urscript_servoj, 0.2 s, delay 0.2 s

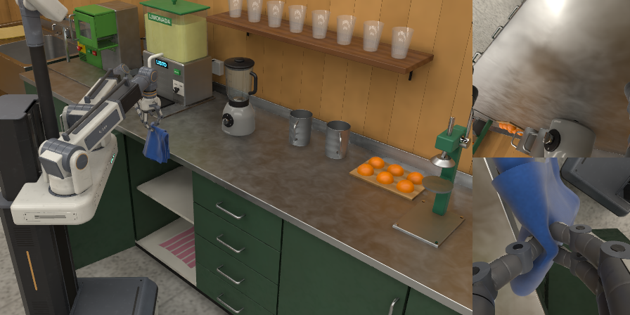R joints -60 106 111 0 -106 -155, 308 272 1065, 0 0 -100, -82 -58 0, 3, tips 0 -14 145, 12 6 147, -12 6 146. L joints 81 94 41 36 -108 -164, 247 545 1002, 52 -33 -79, 10 94 -33, 126, tips 0 75 146, 12 -74 147, -12 -74 147. Torso joints 655. Camera 628 -1809 2073, 2 87 -49, 100 -2 1
servoj([-1.0420, 1.8487, 0.111, -0.0010, -1.8447, -2.7128]) # right
rq_move(249) # right
set_thumb([0.000, -0.014, 0.145]) # right
set_index([0.012, 0.006, 0.147]) # right
set_middle([-0.012, 0.006, 0.146]) # right
servoj([1.4164, 1.6380, 0.041, 0.6298, -1.8772, -2.8708]) # left
rq_move(0) # left
set_thumb([0.000, 0.075, 0.146]) # left
set_index([0.012, -0.074, 0.147]) # left
set_middle([-0.012, -0.074, 0.147]) # left
set_torso([0.655])

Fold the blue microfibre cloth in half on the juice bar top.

servoj([-1.0858, 1.8358, 0.105, 0.0042, -1.8299, -2.7480]) # right
rq_move(255) # right
set_thumb([0.000, 0.009, 0.133]) # right
set_index([0.012, -0.013, 0.137]) # right
set_middle([-0.012, -0.010, 0.138]) # right
set_index([0.012, -0.074, 0.146]) # left
